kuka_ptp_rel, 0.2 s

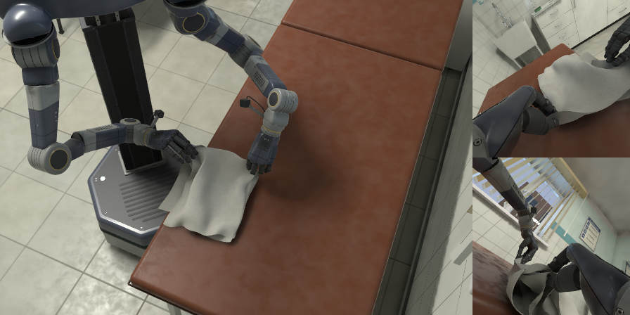R joints 16 34 -139 84 97 86 -58, 304 126 774, 72 56 -41, 32 25 91, 0, tips 16 37 126, 23 52 126, 6 53 127, -13 47 122, -28 49 109. L joints 90 39 -82 97 70 -78 -42, 407 286 762, -9 -10 -99, -73 68 0, 2, tips 15 -37 126, 22 -52 126, 4 -54 128, -13 -47 122, -28 -49 109. Torso joints 510. Camera 1214 -85 2073, -53 21 -82, 36 93 0

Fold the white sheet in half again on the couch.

R: PTP_REL {A1 -2.47, A2 -2.22, A3 1.44, A4 -3.15, A5 -1.67, A6 -1.20, A7 1.26}
L: PTP_REL {A1 0.82, A2 -0.37, A3 -0.16, A4 -1.77, A5 0.25, A6 0.30, A7 -2.41}
L: GRIP(0.0)
